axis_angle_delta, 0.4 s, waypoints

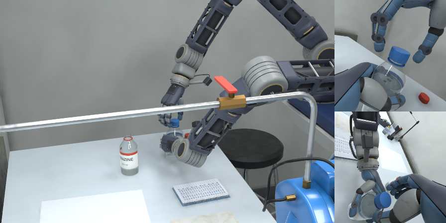R 727 -135 141, -1 0 -100, 79 62 0, 49, tips 12 8 104, 18 70 105, 3 69 105, -11 69 102. L 714 -152 62, -51 -79 -34, -84 54 0, 33, tips 14 -16 103, 19 -60 104, 4 -63 105, -10 -70 102. Camera 1086 1294 787, -21 -90 -38, -97 24 -2

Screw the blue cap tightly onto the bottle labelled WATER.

right position: -0.2 -0.3 1.6; rotation: 0.02 0.05 1.00 1.8; gripper: 4.8; thumb: 0.0 0.2 0.0; index: 0.0 0.0 0.0; middle: 0.0 0.0 0.0; ring: 0.0 0.1 0.0
left position: 0.0 0.0 -0.1; rotation: -0.90 -0.34 0.28 0.2; gripper: 4.2; thumb: 0.0 0.6 0.0; index: 0.0 -0.6 0.0; middle: 0.0 -0.6 0.0; ring: 0.0 -0.6 0.0
